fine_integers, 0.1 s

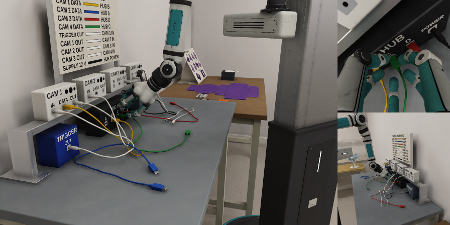R 324 553 78, 53 52 -67, -49 -46 -74, 36, tips 0 -26 147, 25 -8 146, 15 21 146, -15 21 146, -24 -8 146. Base. Camera -751 934 401, 85 -45 -29, -47 -88 0
32448,55304,7778,-21520,9166,-3997,3620,0,-2618,14662,2507,-817,14614,1531,2105,14624,-1516,2124,14623,-2449,-822,14647,0,0,0

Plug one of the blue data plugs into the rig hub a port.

31778,53774,11156,-21164,10921,-4621,3922,0,-2779,14662,2676,-903,14615,1613,2274,14623,-1603,2207,14623,-2527,-805,14623,4,3,0
